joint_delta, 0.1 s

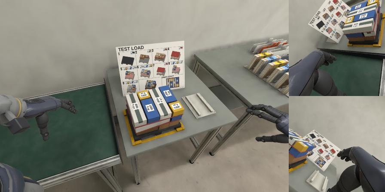R joints 91 27 -41 96 99 -87 -64, 424 -359 205, 56 44 -70, 55 43 71, 96, tips 15 -12 123, 21 106 124, 4 106 125, -13 107 121, -28 103 103. L joints 107 73 -68 128 90 -81 -1, 328 329 235, -1 0 -100, -95 31 1, 96, tips 15 12 123, 21 -106 124, 4 -106 125, -13 -107 122, -28 -104 102. Torso joints 578. Base. Camera 111 10 640, 68 8 -73, 12 -99 0

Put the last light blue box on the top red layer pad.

Rt500500500i500500500m500500500r501499501l500501500 L496396574493457387467499t500500501i500500500m500500500r500500500l500500500 B500500500
